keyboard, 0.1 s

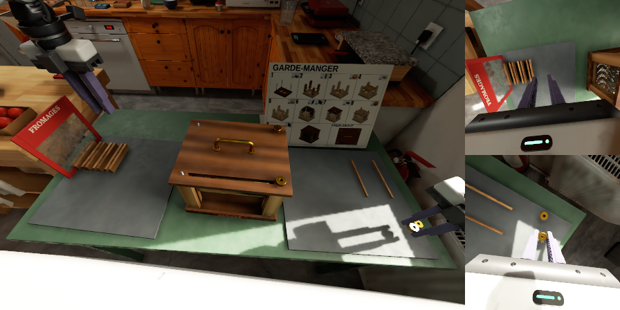R 498 498 130, 0 100 1, 29 1 -96, 22. L -366 307 401, 0 100 0, 99 0 -11, 27. Base. Head 6 53. Camera 545, 0 80 61, 100 0 0

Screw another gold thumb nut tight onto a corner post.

R> a10 r10 w2 q3 x6
